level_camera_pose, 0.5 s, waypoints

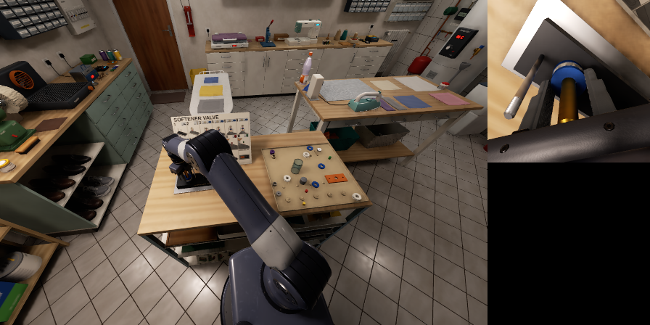R -294 683 506, 0 100 0, 46 0 89, 38. Base. Head -8 49. Camera 754, 0 75 66, 100 0 0
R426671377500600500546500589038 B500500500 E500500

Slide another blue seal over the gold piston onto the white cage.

R426671377500600500546500589050 E499500
